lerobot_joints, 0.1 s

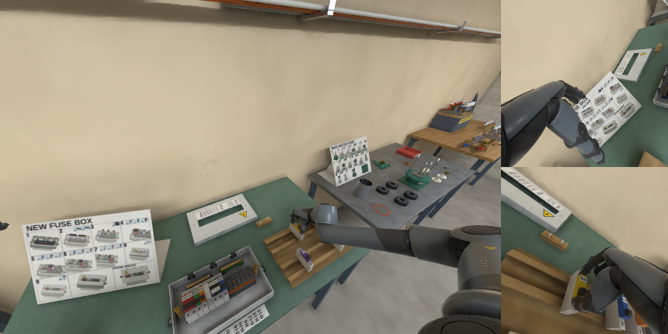R joints 31 75 -71 95 27 -24 65, 565 -366 921, 0 0 -100, 100 7 0, 24, tips 15 17 123, 26 72 125, 6 44 71, -13 41 63. L joints -21 74 49 122 91 -84 2, 430 466 1302, 0 0 -100, -97 26 0, 96, tips 17 13 122, 29 -106 123, 6 -107 125, -18 -107 121. Torso joints 830. Base. Head -14 34. Camera 136 -21 1603, 80 -20 -56, -25 -97 0
{"right_j1.pos": 31.0, "right_j2.pos": 74.8, "right_j3.pos": -71.2, "right_j4.pos": 95.4, "right_j5.pos": 26.6, "right_j6.pos": -24.0, "right_j7.pos": 65.4, "right_grip.pos": 25, "right_thumb_x.pos": 15.3, "right_thumb_y.pos": 17.2, "right_thumb_z.pos": 123.2, "right_index_x.pos": 25.8, "right_index_y.pos": 71.9, "right_index_z.pos": 124.6, "right_middle_x.pos": 5.6, "right_middle_y.pos": 43.7, "right_middle_z.pos": 71.4, "right_ring_x.pos": -13.2, "right_ring_y.pos": 40.6, "right_ring_z.pos": 63.3, "left_j1.pos": -21.1, "left_j2.pos": 73.6, "left_j3.pos": 49.1, "left_j4.pos": 121.9, "left_j5.pos": 90.9, "left_j6.pos": -84.5, "left_j7.pos": 1.8, "left_grip.pos": 100, "left_thumb_x.pos": 16.9, "left_thumb_y.pos": 12.7, "left_thumb_z.pos": 121.9, "left_index_x.pos": 29.1, "left_index_y.pos": -106.0, "left_index_z.pos": 123.5, "left_middle_x.pos": 5.6, "left_middle_y.pos": -107.0, "left_middle_z.pos": 124.6, "left_ring_x.pos": -18.0, "left_ring_y.pos": -107.0, "left_ring_z.pos": 121.0, "t1.pos": 829.6, "forward.pos": 0.0, "left.pos": 0.0, "turn_left.pos": 0.0, "pan.pos": -14.4, "tilt.pos": 34.3}

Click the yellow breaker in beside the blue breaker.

{"right_j1.pos": 31.4, "right_j2.pos": 76.0, "right_j3.pos": -71.2, "right_j4.pos": 96.9, "right_j5.pos": 27.4, "right_j6.pos": -24.4, "right_j7.pos": 65.2, "right_grip.pos": 10, "right_thumb_x.pos": 18.7, "right_thumb_y.pos": 39.0, "right_thumb_z.pos": 119.3, "right_index_x.pos": 24.0, "right_index_y.pos": 51.1, "right_index_z.pos": 118.4, "right_middle_x.pos": 5.6, "right_middle_y.pos": 43.7, "right_middle_z.pos": 69.1, "right_ring_x.pos": -13.2, "right_ring_y.pos": 40.6, "right_ring_z.pos": 61.0, "left_j1.pos": -21.1, "left_j2.pos": 73.5, "left_j3.pos": 49.2, "left_j4.pos": 121.9, "left_j5.pos": 90.9, "left_j6.pos": -84.5, "left_j7.pos": 1.8, "left_grip.pos": 100, "left_thumb_x.pos": 16.8, "left_thumb_y.pos": 12.6, "left_thumb_z.pos": 122.0, "left_index_x.pos": 29.1, "left_index_y.pos": -106.0, "left_index_z.pos": 123.5, "left_middle_x.pos": 5.6, "left_middle_y.pos": -106.9, "left_middle_z.pos": 124.6, "left_ring_x.pos": -18.0, "left_ring_y.pos": -107.0, "left_ring_z.pos": 121.0, "t1.pos": 829.6, "forward.pos": 0.0, "left.pos": 0.0, "turn_left.pos": 0.0, "pan.pos": -14.4, "tilt.pos": 34.3}
